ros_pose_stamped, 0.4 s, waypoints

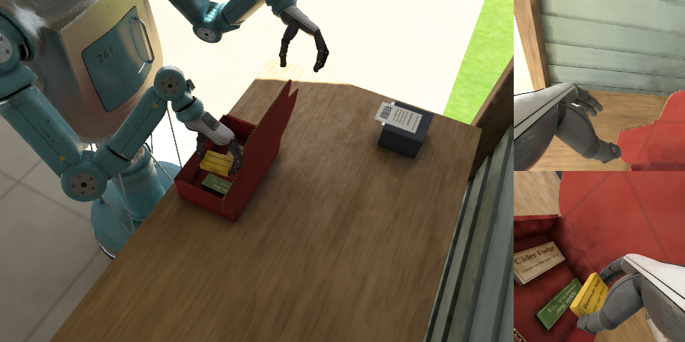R 439 -86 904, 2 -22 -97, 100 10 0, 70, tips 16 5 124, 21 90 126, 4 90 125. L 530 191 1024, 19 -72 -67, -97 -25 0, 66, tips 15 -6 124, 21 -87 125, 4 -88 125. Base. Camera 784 -575 1689, -26 52 -81, 90 43 0
right_pose: {position: {x: 0.4393, y: -0.0857, z: 0.9037}, orientation: {x: 0.667, y: 0.736, z: -0.076, w: 0.083}}
right_gripper: {position: 0.0697}
right_thumb: {thumb_x: 0.0155, thumb_y: 0.0052, thumb_z: 0.1245}
right_index: {index_x: 0.0212, index_y: 0.0899, index_z: 0.1255}
right_middle: {middle_x: 0.0041, middle_y: 0.0899, middle_z: 0.1250}
left_pose: {position: {x: 0.5301, y: 0.1914, z: 1.0240}, orientation: {x: 0.724, y: -0.559, z: 0.321, w: 0.246}}
left_gripper: {position: 0.0663}
left_thumb: {thumb_x: 0.0151, thumb_y: -0.0060, thumb_z: 0.1244}
left_index: {index_x: 0.0213, index_y: -0.0871, index_z: 0.1255}
left_middle: {middle_x: 0.0044, middle_y: -0.0875, middle_z: 0.1253}
base: {forward: 0.0000, left: 0.0000, turn_left: 0.000}

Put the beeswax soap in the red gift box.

right_pose: {position: {x: 0.4412, y: -0.0370, z: 0.8825}, orientation: {x: 0.706, y: 0.699, z: -0.081, w: 0.079}}
right_gripper: {position: 0.0551}
right_thumb: {thumb_x: 0.0161, thumb_y: 0.0220, thumb_z: 0.1236}
right_index: {index_x: 0.0209, index_y: 0.0800, index_z: 0.1256}
right_middle: {middle_x: 0.0042, middle_y: 0.0829, middle_z: 0.1242}
left_pose: {position: {x: 0.5301, y: 0.1913, z: 1.0243}, orientation: {x: 0.724, y: -0.559, z: 0.322, w: 0.247}}
left_thumb: {thumb_x: 0.0153, thumb_y: -0.0062, thumb_z: 0.1245}
left_index: {index_x: 0.0213, index_y: -0.0869, index_z: 0.1255}
left_middle: {middle_x: 0.0045, middle_y: -0.0872, middle_z: 0.1252}
